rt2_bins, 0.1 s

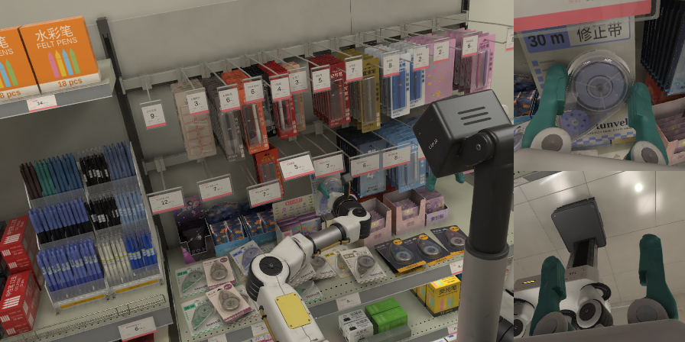R 418 -293 355, 0 0 -100, 0 -100 0, 72. L 643 -79 279, 100 -8 1, -7 -93 -37, 58. Camera -460 372 963, 88 -18 -45, -27 -95 -13

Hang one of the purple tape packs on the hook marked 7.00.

0 128 128 128 128 128 128 0 130 128 127 128 128 128 113
